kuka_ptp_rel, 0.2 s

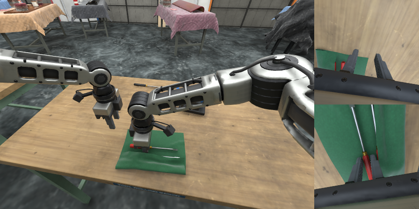R joints 89 1 -111 88 89 -69 0, 381 58 866, 0 0 -100, -100 4 0, 19. L joints 102 40 -119 99 96 -68 -37, 453 187 918, 0 0 -100, 100 -6 0, 40. Torso joints 440. Base. Camera 123 4 1319, 73 3 -68, 5 -100 0

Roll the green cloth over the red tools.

R: PTP_REL {A1 -0.18, A2 -0.01, A3 0.21, A4 -0.45, A5 0.50, A6 -0.25, A7 -0.60}
R: GRIP(28.3)
